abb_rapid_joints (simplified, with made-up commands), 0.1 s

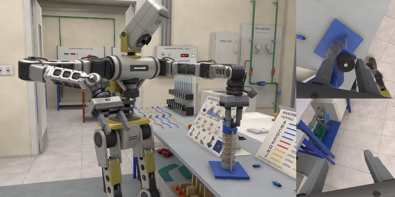R joints 76 90 -87 128 47 -48 -126, 454 -360 257, 72 1 -69, 1 -100 0, 65. L joints 88 12 -87 47 87 -90 -166, 592 114 231, 0 0 -100, -36 -93 0, 37. Torso joints 478. Base. Camera 1182 -833 476, -76 63 -13, 64 77 1
T_ROB_R: MoveAbsJ [75.7,90.4,-86.8,127.7,47.2,-47.8,-125.7], v10, fine, tool0;
T_ROB_R: g_MoveTo 65.2;
T_ROB_L: MoveAbsJ [87.7,11.7,-87.4,46.9,87.1,-90.0,-166.3], v10, fine, tool0;
T_ROB_L: g_MoveTo 36.5;
Set_torso [478.3];
Set_base [0.0,0.0,0.0];

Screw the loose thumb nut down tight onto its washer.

T_ROB_L: MoveAbsJ [87.5,11.7,-87.1,46.9,86.7,-90.1,-159.5], v20, fine, tool0;
T_ROB_L: g_MoveTo 42.5;
